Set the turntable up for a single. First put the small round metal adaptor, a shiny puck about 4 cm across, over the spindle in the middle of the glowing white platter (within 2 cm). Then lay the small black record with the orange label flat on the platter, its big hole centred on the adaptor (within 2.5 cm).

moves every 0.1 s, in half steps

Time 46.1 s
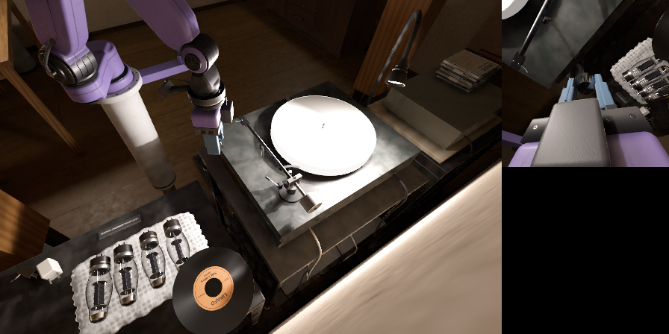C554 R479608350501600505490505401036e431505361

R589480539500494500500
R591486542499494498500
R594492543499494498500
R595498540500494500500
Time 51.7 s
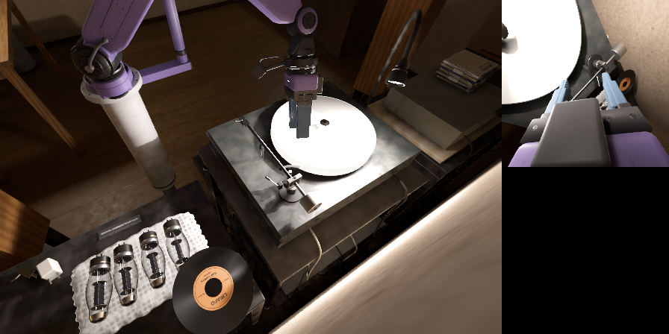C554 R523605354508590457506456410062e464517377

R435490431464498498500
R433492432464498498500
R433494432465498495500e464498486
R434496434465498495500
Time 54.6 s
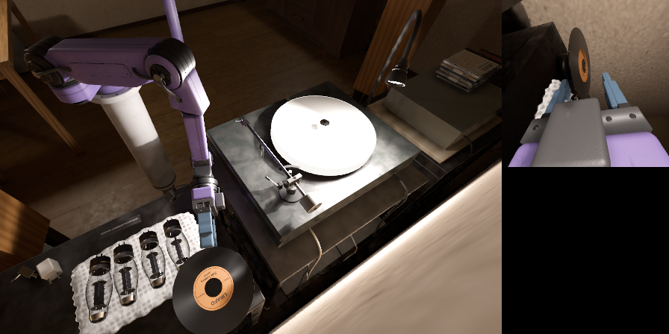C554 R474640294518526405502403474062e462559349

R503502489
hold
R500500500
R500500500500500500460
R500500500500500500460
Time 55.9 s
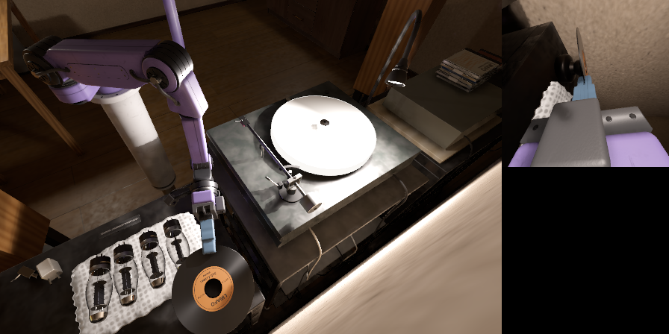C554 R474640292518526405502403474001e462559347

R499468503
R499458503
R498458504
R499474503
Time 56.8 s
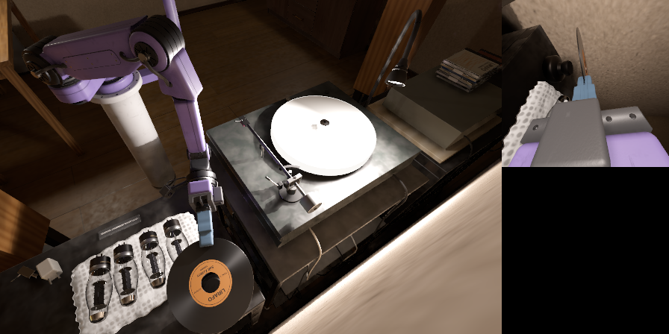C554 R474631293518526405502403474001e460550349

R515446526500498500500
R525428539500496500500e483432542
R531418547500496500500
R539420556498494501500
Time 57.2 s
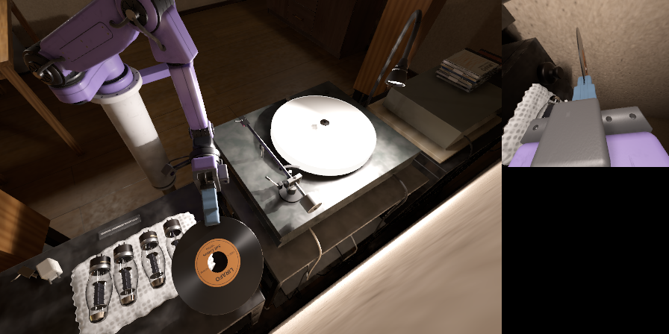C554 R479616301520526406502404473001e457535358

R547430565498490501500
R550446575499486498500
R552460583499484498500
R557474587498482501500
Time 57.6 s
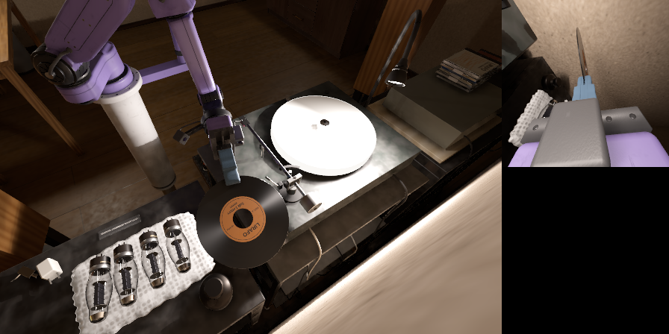C554 R488605315528526408504404474001e455525370

R561488590498480501500
R561498590500478500500
R558502589500478500500
R558504589499478498500
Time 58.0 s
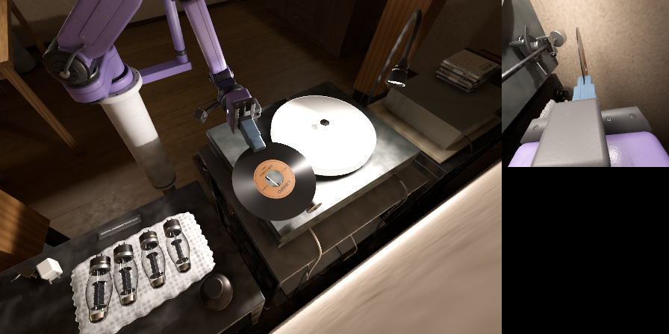C554 R503602338544526414510404476001e458524383

R558504589499478498500
R559502591500478500500
R559500591500478500500
R559504591500480500500
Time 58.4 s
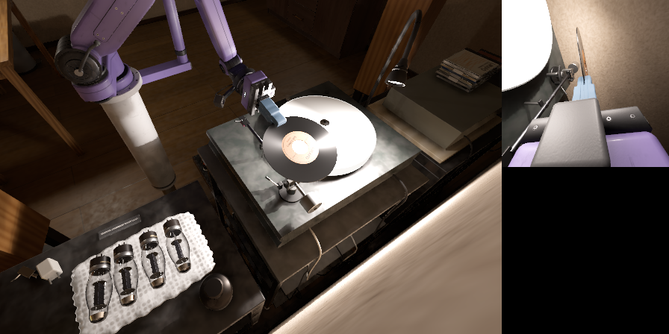C554 R514603356556526421513403477001e461526394

R559508591500480500500
R556516590500480500500
R552528588500482500500
R548538581500486500500
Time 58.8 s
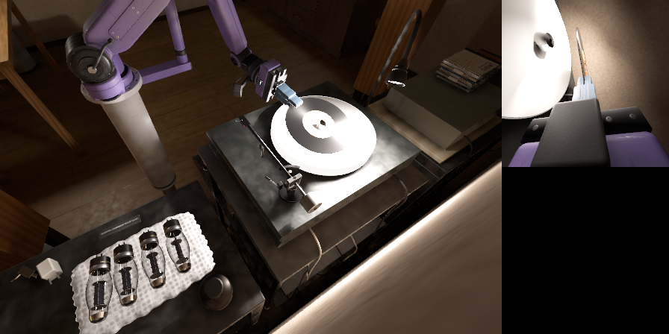C554 R529607378568526432516403480001e465532404

R542544570500490500500
R533540553500492500500e517544530
R520530535
R509516516
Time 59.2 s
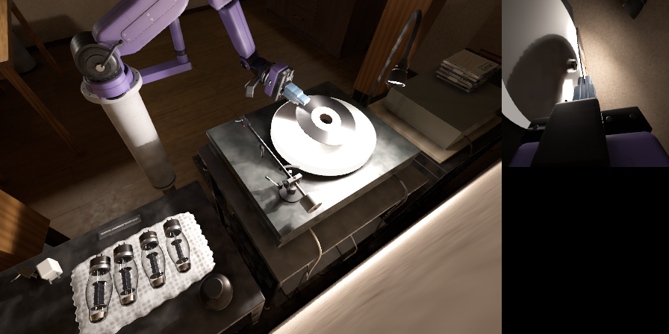C554 R536615390572526435518403481001e470541411

hold
hold
R500498500500498500500
hold
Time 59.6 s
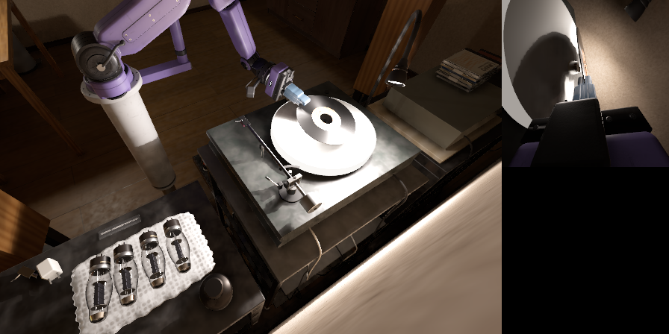C554 R536616391572526436518403481001e470542412

R500500500
hold
hold
R500510500
R499522503
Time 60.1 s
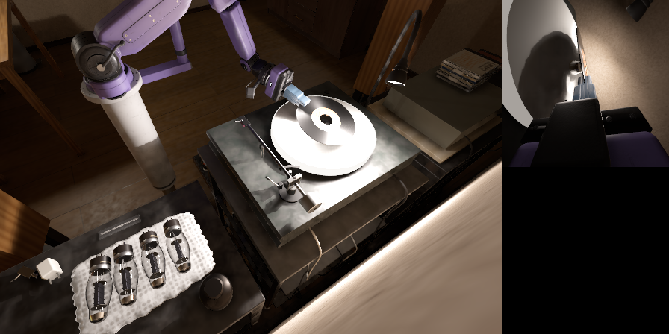C554 R536618391572526436518403481001e470542412

R499522503
R501516502500500500535
R500510500
hold
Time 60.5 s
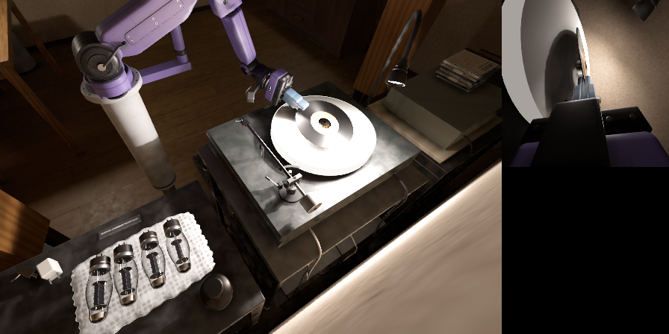C554 R536621391572526436518403481001e471545413

hold
hold
hold
R498500501
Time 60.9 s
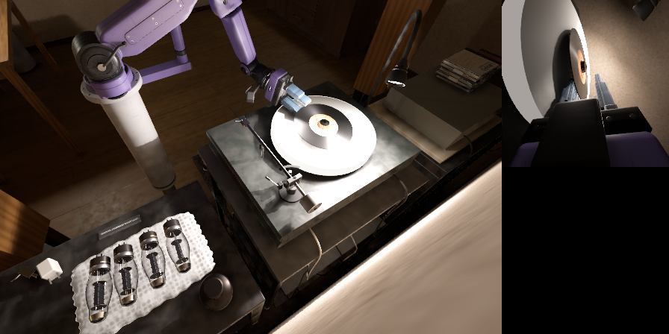C554 R536621391572526436518403481036e471545413

R494504506
R491506508
R494510501
R500512496
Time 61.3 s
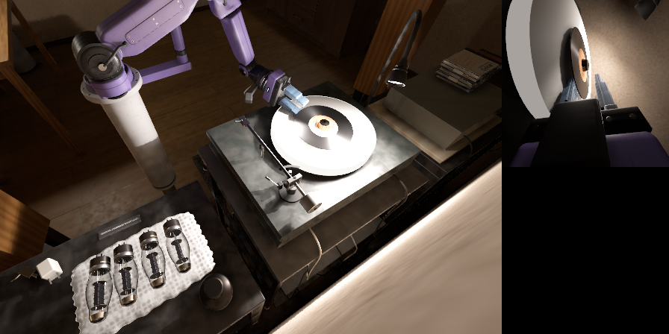C554 R535622392572526436518403481036e471546414

R504506500
R504504507
R499502505
R489502501
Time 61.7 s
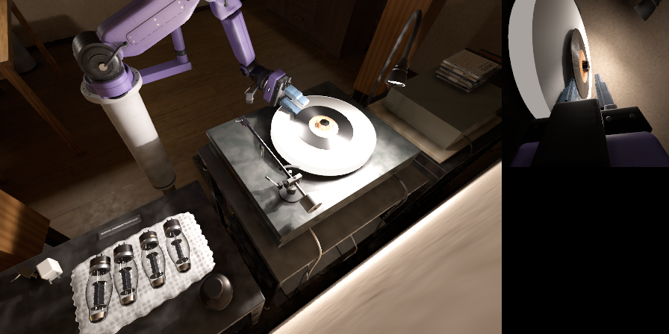C554 R535622392572525436517403481036e472547414

R489502504
R492502509
R488500519
R482496522
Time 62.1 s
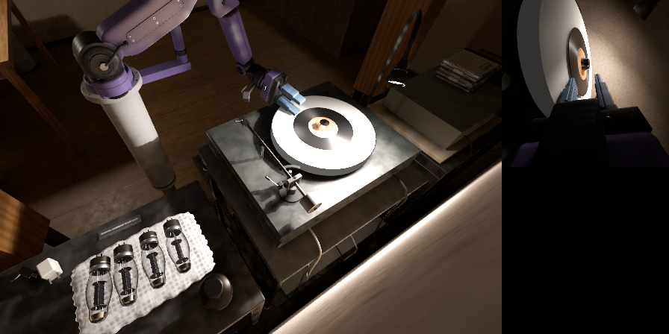C554 R532622395572526436518403481036e470546416

R480486521
R479480516
R487486510
hold
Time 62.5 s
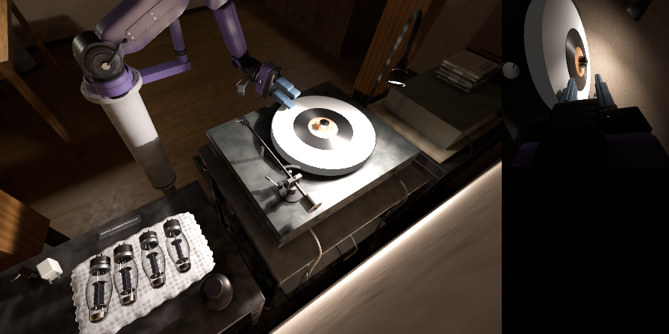C554 R529619398572526436518403481036e467543418

hold
R500500500
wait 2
R500478500500500500526
R498454501
R497440499
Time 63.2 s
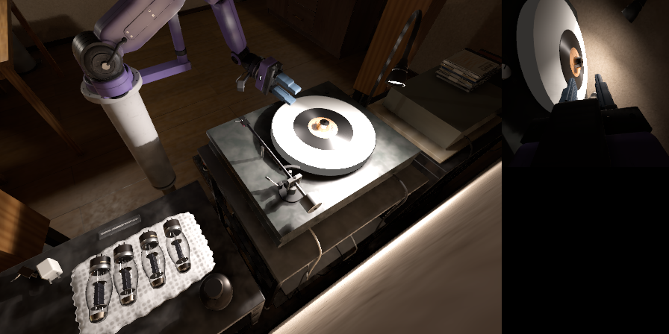C554 R529614398572526436518403481041e466539417

R499434498
R500442500
R500458500
R500480500
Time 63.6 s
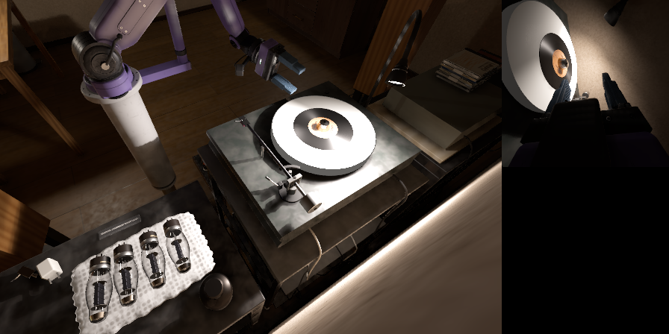C554 R529602398572526436518404481062e461529414

hold
R500500500
hold
hold
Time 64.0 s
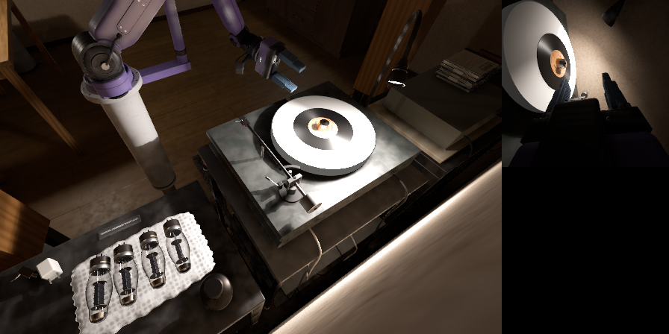C554 R529601398572526436518403481062e461529414

hold
hold
hold
hold
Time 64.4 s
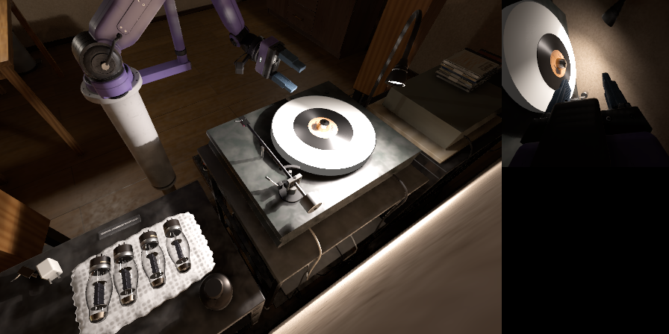C554 R529601398572526436518403481062e461529414

done
